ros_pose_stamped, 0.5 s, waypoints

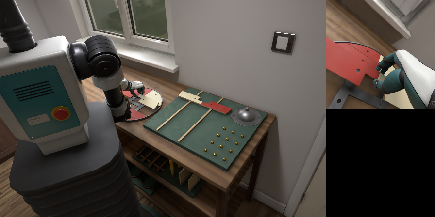R 531 -351 46, 10 -18 -98, 48 -85 20, 19, tips 16 29 125, 24 63 125, 6 63 126, -10 43 56, -22 41 51. Base. Camera -652 -172 814, 77 -21 -60, -34 -94 -11
pose: {position: {x: 0.5314, y: -0.3507, z: 0.0458}, orientation: {x: 0.962, y: 0.253, z: 0.028, w: 0.099}}
gripper: {position: 0.0185}
thumb: {thumb_x: 0.0161, thumb_y: 0.0293, thumb_z: 0.1245}
index: {index_x: 0.0241, index_y: 0.0628, index_z: 0.1255}
middle: {middle_x: 0.0064, middle_y: 0.0628, middle_z: 0.1256}
ring: {ring_x: -0.0105, ring_y: 0.0425, ring_z: 0.0560}
little: {little_x: -0.0220, little_y: 0.0414, little_z: 0.0511}
base: {forward: 0.0000, left: 0.0000, turn_left: 0.000}

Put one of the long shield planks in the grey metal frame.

pose: {position: {x: 0.5272, y: -0.3472, z: 0.0316}, orientation: {x: 0.960, y: 0.262, z: 0.028, w: 0.098}}
gripper: {position: 0.0038}
thumb: {thumb_x: 0.0176, thumb_y: 0.0480, thumb_z: 0.1189}
index: {index_x: 0.0226, index_y: 0.0540, index_z: 0.1227}
middle: {middle_x: 0.0061, middle_y: 0.0546, middle_z: 0.1224}
ring: {ring_x: -0.0107, ring_y: 0.0427, ring_z: 0.0558}
little: {little_x: -0.0212, little_y: 0.0406, little_z: 0.0518}
base: {forward: 0.0000, left: -0.0002, turn_left: 0.000}
